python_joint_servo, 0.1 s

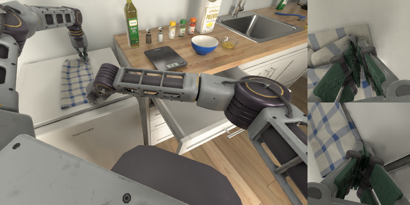R joints 85 -16 -94 81 -110 49 -67, 379 421 110, 11 63 -77, -13 -75 -64, 0. L joints -65 133 27 44 125 -73 33, 645 691 112, -1 16 -99, 76 -64 -11, 7. Torso joints 231. Camera 99 31 553, 61 22 -76, 34 -94 0
right.servo_j([1.478, -0.281, -1.635, 1.414, -1.918, 0.858, -1.166])
right.gripper.move(0.000)
left.servo_j([-1.139, 2.321, 0.480, 0.765, 2.181, -1.275, 0.583])
left.gripper.move(0.007)
torso.move(0.231)

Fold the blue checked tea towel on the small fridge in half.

right.servo_j([1.477, -0.282, -1.635, 1.412, -1.915, 0.859, -1.168])
left.servo_j([-1.140, 2.326, 0.477, 0.762, 2.177, -1.276, 0.586])
left.gripper.move(0.020)
